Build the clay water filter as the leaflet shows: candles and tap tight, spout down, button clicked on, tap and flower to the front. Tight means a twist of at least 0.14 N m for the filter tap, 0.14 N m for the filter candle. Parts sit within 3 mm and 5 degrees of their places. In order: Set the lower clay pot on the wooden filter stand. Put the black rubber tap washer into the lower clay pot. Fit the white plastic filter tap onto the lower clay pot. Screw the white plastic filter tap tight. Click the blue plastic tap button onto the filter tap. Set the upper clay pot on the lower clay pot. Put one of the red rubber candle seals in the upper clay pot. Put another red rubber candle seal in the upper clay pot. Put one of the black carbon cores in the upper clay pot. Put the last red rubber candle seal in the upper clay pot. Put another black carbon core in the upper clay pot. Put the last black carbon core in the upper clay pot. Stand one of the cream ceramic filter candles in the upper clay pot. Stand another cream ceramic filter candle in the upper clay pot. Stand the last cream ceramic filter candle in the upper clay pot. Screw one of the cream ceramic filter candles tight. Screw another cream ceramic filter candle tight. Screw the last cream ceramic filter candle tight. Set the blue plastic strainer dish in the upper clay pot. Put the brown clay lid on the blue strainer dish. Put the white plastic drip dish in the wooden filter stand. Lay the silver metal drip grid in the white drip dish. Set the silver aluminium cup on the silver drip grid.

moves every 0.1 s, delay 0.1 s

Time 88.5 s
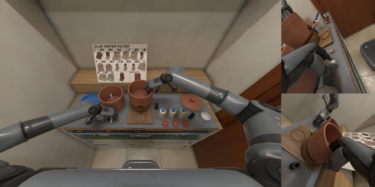C550 R524630365502597523400503499036t517520623i526573625m506574624r485573621e605577289 L448667325500600502404500474019t516473624i525438625m506438625r487459558e381576257 E500550

Lt502491498i500506498m500504498r500499499
L500499500t502485496i499509497m500507497
L500498499t503482495i499510497m500508497r500499499
L500496499t502481495i499511497m500508497r500499499
L500494499
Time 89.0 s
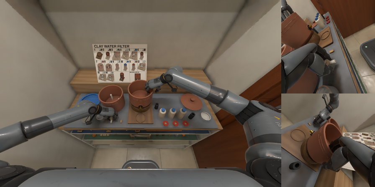C550 R524630364502597523400503499036t517520623i526573625m506574624r485573621e605577289 L448667325500600502404500474017t517472623i525439625m506438624r487458557e381576256 E500550

L501491499501500500500m500508497
L502489498502500500500t502481494i499511496
L503487496505500500500
L505485495508500500500
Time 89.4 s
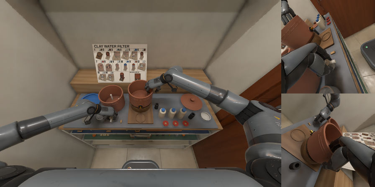C550 R524630364502597523400503499036t517520623i526573625m506574624r485573621e605577289 L448662324500600505404501474017t516472623i525439625m506438624r486457557e379573254 E500550

L507483493511500501500
L509482493513501501500
L510481492514501500500t503480494i499512496m500509496
L512482492515500500500t503479494
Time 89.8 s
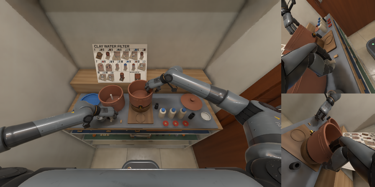C550 R524630365502597523400503499036t517520623i526573625m506574624r485573621e605577289 L451655322498597522403504475017t516472623i525439625m506438624r486457557e377568247 E500550

L514485493516501500500t503477492i499513495m500511495
L515488494516501500500
L516492496515500500500
L518496497515500500500
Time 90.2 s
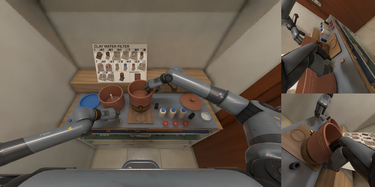C550 R524630365502597523400503499036t517520623i526573625m506574624r485573621e605577289 L458648320498590544403510477016t516472623i525439625m506439624r486457557e378576235 E500550

L519499498516501500500
L520501498516501501500
L520501499516500501500
L521500499516500500500
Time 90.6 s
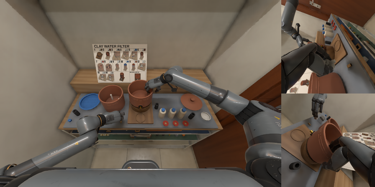C550 R524630364502597523400503499036t517520623i526573625m506574624r485573621e605577289 L466648320498577564403514481016t516472623i525439625m506439624r486457557e388593222 E500550

L521500499516500500500
L521501499516500501500
L521502499515501501500
L521501499515501500500
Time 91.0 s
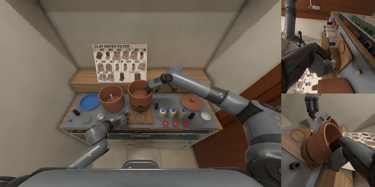C550 R524630365502597523400503499036t517520623i526573625m506574624r485573621e605577289 L475648321498559580403517485016t516472623i525439625m506439624r486457557e404606210 E500550

L521501500516500500500
L520502500516500501500
L520501500515501501500
L521501500515501500500
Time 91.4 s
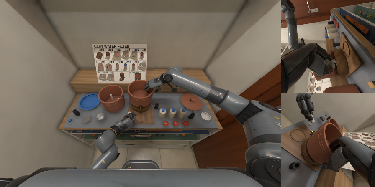C550 R524630365502597523400503499036t517520623i526573625m506574624r485573621e605577289 L485648321498539592402519490016t516472623i525439625m506439624r486457557e423613200 E500550

L520501500515501500500
L520501501515501500500
L519502501514500500500
L516502502512500500500
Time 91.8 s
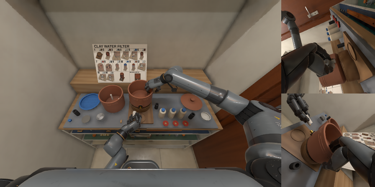C550 R524630365502597523400503499036t517520623i526573625m506574624r485573621e605577289 L494647322499516599402520495016t516472623i525439625m506439624r486457557e441615197 E500550

L513502504510501500500
L510501506508501500500
L507501508505500500500
L506501508503500500500
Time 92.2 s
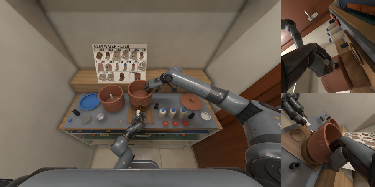C550 R524630365502597523400503499036t517520623i526573625m506574624r485573621e605577289 L499648324499502600402520498016t516472623i525439625m506439624r486457557e447617200 E500550

L505501507503500500500
L503502506
L502501504501500500500
L500500502
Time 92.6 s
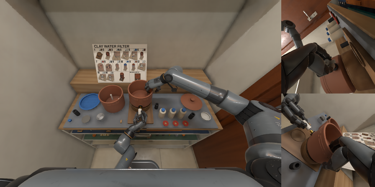C550 R524630365502597523400503499036t517520623i526573625m506574624r485573621e604577289 L501648328499498600402520499016t516472623i525439625m506439624r486457557e449618203 E500550

L500500501
hold
hold
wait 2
L500499501500501500500
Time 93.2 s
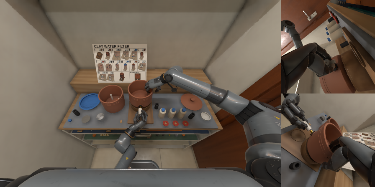C550 R524630365502597523400503499036t517520623i526573625m506574624r485573621e605577289 L501648328499498600402520499016t516472623i525439625m506439624r486457557e449619203 E500550

hold
L500499502499502500500
L500498502
L500498502499501500500
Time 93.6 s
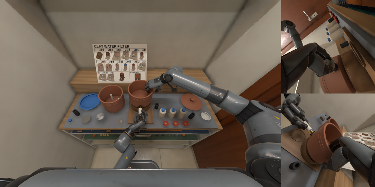C550 R524630365502597523400503499036t517520623i526573625m506574624r485573621e605577289 L501648329501499600402520501016t516472623i525439625m506439624r486457557e447619204 E500550

L501500501
L501500501
L500500502
hold
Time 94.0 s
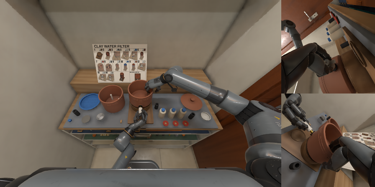C550 R524630365502597523400503499036t517520623i526573625m506574624r485573621e605577289 L501648329502500600402520502016t516472623i525439625m506439624r486457557e447620205 E500550

L500500502
hold
hold
hold
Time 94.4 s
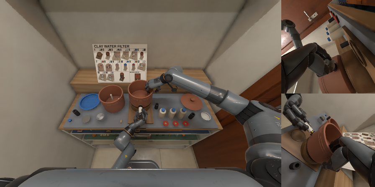C550 R524630365502597523400503499036t517520623i526573625m506574624r485573621e605577289 L501648330501500600402520501016t516472623i525439625m506439624r486457557e447620205 E500550

hold
L500499501
hold
L500500501
L500500501
L500500501
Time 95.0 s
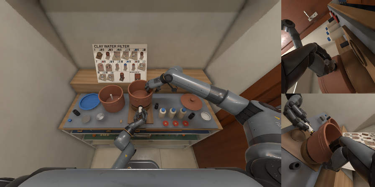C550 R524630365502597523400503499036t517520623i526573625m506574624r485573621e605577289 L501648330501500600402520502016t516472623i525439625m506439624r486457557e447620206 E500550

L500500501
L500500501
L500500501
hold
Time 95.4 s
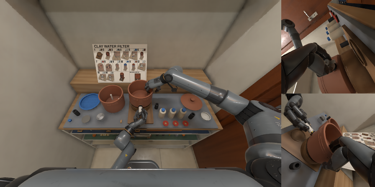C550 R524630364502597523400503499036t517520623i526573625m506574624r485573621e605577289 L501648331501500600402520501016t516472623i525439625m506439624r486457557e447620206 E500550

hold
hold
L500500500
L500500501
hold
L500500502
hold
L500500503
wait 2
L500500503500500503500
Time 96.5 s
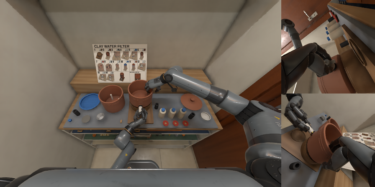C550 R524630365502597523400503499036t517520623i526573625m506574624r485573621e605577289 L501648332501500600402520501016t516472623i525439625m506439624r486457557e447620207 E500550

L500500503500500506500
L500500503500500509500
L500500503500500512500
L500500503500500515500
